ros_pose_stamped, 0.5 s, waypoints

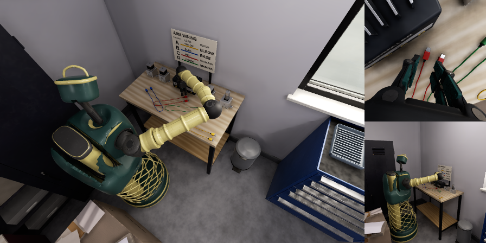R 725 -128 77, 0 0 -100, -72 -69 0, 36. Base. Camera -109 -789 1201, 42 37 -83, 56 -82 -8
pose: {position: {x: 0.7249, y: -0.1283, z: 0.0774}, orientation: {x: 0.919, y: -0.393, z: -0.001, w: 0.002}}
gripper: {position: 0.0361}
base: {forward: 0.0000, left: 0.0000, turn_left: 0.000}

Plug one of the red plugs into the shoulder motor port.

pose: {position: {x: 0.7249, y: -0.1277, z: 0.0188}, orientation: {x: 0.912, y: -0.411, z: -0.001, w: 0.001}}
